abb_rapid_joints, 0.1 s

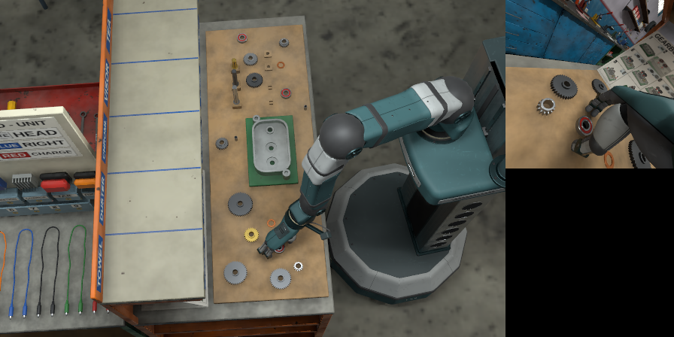R joints -18 61 117 -35 0, 513 162 27, 1 0 -100, 95 31 1, 58, tips 15 11 124, 24 84 125, 6 84 126. Torso joints 830. Camera 603 628 1827, -3 -37 -93, -98 19 -4
MoveAbsJ [-17.8,60.7,116.9,-34.9,-0.3], vmax, fine, tool0;
g_MoveTo 58.2;
Set_thumb [15.0,10.7,124.4];
Set_index [23.8,83.5,125.4];
Set_middle [6.0,84.2,125.6];
Set_torso [829.9];

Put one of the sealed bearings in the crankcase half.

MoveAbsJ [-17.9,60.9,116.8,-34.8,-0.2], vmax, fine, tool0;
g_MoveTo 51.2;
Set_thumb [15.0,16.6,124.4];
Set_index [23.8,77.5,125.3];
Set_middle [6.2,78.1,125.6];
